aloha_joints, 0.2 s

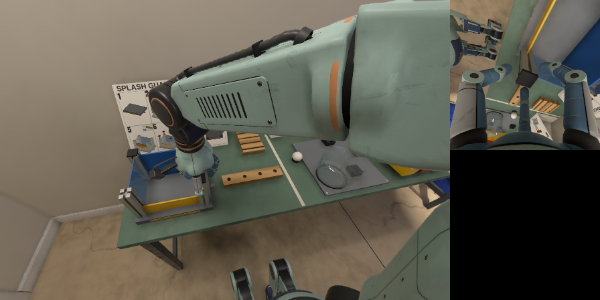R joints -36 -2 109 -10 64 44, 324 209 170, 3 -2 -100, 100 -7 3, 52, tips 0 -33 146, 31 18 146, -29 16 146. Torso joints 145. Base. Head -12 48. Camera 61 194 574, 65 -14 -74, -21 -98 0
[-0.627, -0.039, 1.894, -0.171, 1.118, 0.761, 0.37, 0.000, -0.033, 0.146, 0.031, 0.018, 0.146, -0.029, 0.016, 0.146, 0.145, 0.000, 0.000, 0.000, -0.208, 0.838]

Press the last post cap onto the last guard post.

[-0.627, -0.039, 1.894, -0.171, 1.118, 0.760, 0.38, 0.000, -0.035, 0.147, 0.032, 0.018, 0.147, -0.031, 0.017, 0.146, 0.145, 0.000, 0.000, 0.000, -0.205, 0.838]
